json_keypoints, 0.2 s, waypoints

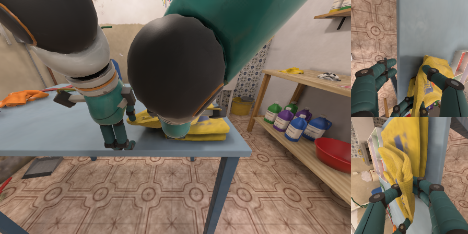R 481 -2 80, 76 0 -65, -65 0 -76, 4, tips 0 -14 147, 12 6 148, -12 7 148. L 458 114 74, 47 0 -88, 88 1 47, 54, tips 0 36 146, 12 -35 147, -12 -35 147. Base. Head 0 29. Camera 199 0 249, 88 0 -48, 0 -100 0
{"right": {"points": [389.9, -1.2, 157.7, 489.1, -1.7, 89.2, 473.7, -1.8, 71.0], "thumb": [0.0, -14.5, 147.0], "index": [11.5, 6.1, 147.9], "middle": [-11.5, 7.0, 147.5]}, "left": {"points": [400.9, 113.5, 179.3, 490.3, 114.4, 91.1, 425.2, 113.7, 56.1], "thumb": [0.0, 36.0, 145.7], "index": [11.5, -35.1, 146.9], "middle": [-11.5, -34.8, 146.7]}, "base": [0.0, 0.0, 0.000], "head": [-0.001, 0.499]}

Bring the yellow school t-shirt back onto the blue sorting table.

{"right": {"points": [397.7, -4.2, 173.0, 491.9, -4.7, 98.0, 478.2, -4.8, 83.4], "thumb": [0.0, 3.5, 139.4], "index": [11.5, -7.2, 142.2], "middle": [-11.5, -5.3, 142.2]}, "left": {"points": [404.6, 113.0, 195.2, 492.5, 113.0, 105.5, 426.6, 113.0, 71.6], "thumb": [0.0, 36.3, 145.9], "index": [11.5, -35.3, 146.9], "middle": [-11.5, -34.9, 146.7]}, "base": [0.1, -0.1, 0.000]}
